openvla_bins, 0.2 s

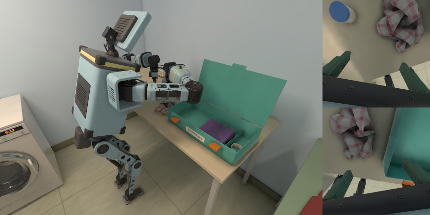R 64 -93 1173, 1 84 54, 89 23 -39, 110. L -51 -188 1321, 3 84 55, 4 55 -84, 110. Base. Camera 1547, -2 -84 -55

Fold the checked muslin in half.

121 131 126 128 116 120 161 128 134 132 115 114 107 161 128 128 128
